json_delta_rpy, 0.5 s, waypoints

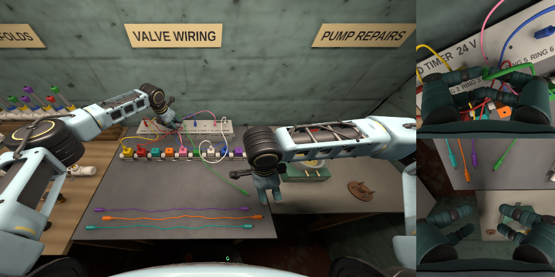R 309 -185 155, 0 -34 -94, 100 0 0, 37, tips 19 -27 111, 19 27 111, -19 27 111, -19 -27 111. L 645 183 101, 25 -10 -96, -42 -91 -1, 5, tips 19 10 107, 19 -11 109, -19 -4 106, -19 4 106. Base. Head 0 49. Camera 132 0 590, 66 0 -75, 0 -100 0

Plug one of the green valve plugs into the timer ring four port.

{"right": {"position": {"x": 0.1, "y": 0.0, "z": -0.2}, "thumb": {"thumb_x": 0.0, "thumb_y": -0.1, "thumb_z": -0.1}, "index": {"index_x": 0.0, "index_y": -0.2, "index_z": 0.0}, "middle": {"middle_x": 0.0, "middle_y": 1.0, "middle_z": 0.2}, "ring": {"ring_x": 0.0, "ring_y": -0.1, "ring_z": 0.0}}, "left": {"position": {"x": 13.5, "y": 5.5, "z": -7.4}, "rotation": {"roll": 1.1, "pitch": -0.3, "yaw": -4.6}, "grip": 0.00, "thumb": {"thumb_x": 0.0, "thumb_y": -15.5, "thumb_z": -13.8}, "index": {"index_x": 0.0, "index_y": 23.8, "index_z": -27.6}, "middle": {"middle_x": 0.0, "middle_y": 19.1, "middle_z": -23.1}, "ring": {"ring_x": 0.0, "ring_y": -20.0, "ring_z": -23.0}}, "base": {"forward": 0.0, "left": 0.2, "turn_left": 0.0}}
